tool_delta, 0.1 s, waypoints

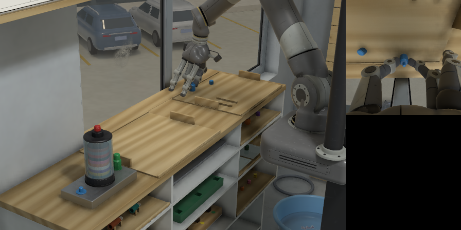R 86 773 2128, -12 99 8, -60 0 -80, 18, tips 0 -20 175, 30 106 171, 0 21 177, -30 101 174. Base. Camera 812, 0 39 92, 100 -1 0

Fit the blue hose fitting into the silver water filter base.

R500500500500500500486t500513495i500499500m500479492r500497502 B500500500
